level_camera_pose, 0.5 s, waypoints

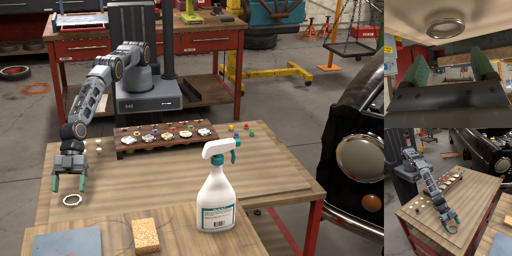R -399 771 1100, 0 71 -70, 100 0 1, 76. Base. Camera 845, 0 45 89, 100 0 0
R400693525500571430600500501076 B500500500

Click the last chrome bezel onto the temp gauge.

R401702526500572430600501501046
